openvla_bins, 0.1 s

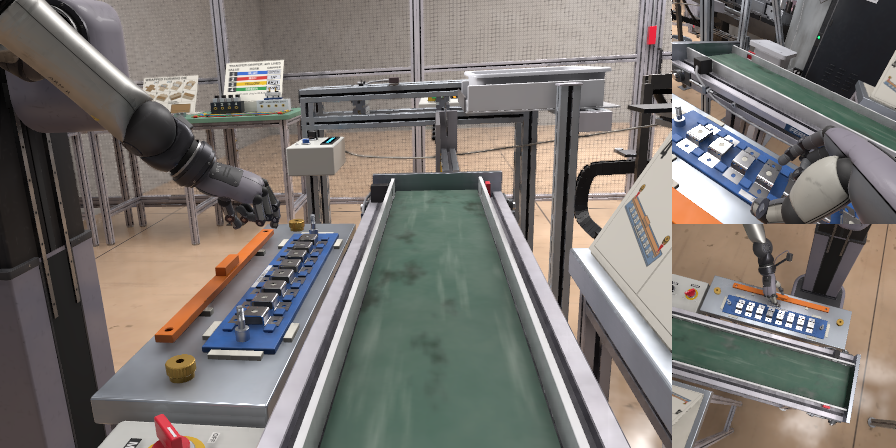R -117 -3 835, 13 72 69, 99 -1 -17, 27, tips 13 12 104, 13 66 106, 5 37 62, -8 34 55. Base. Camera 1138, -5 -96 -26

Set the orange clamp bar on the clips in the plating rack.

128 128 128 128 128 128 96 128 125 128 129 132 128 128 128 133 128 128 128 128 128 128
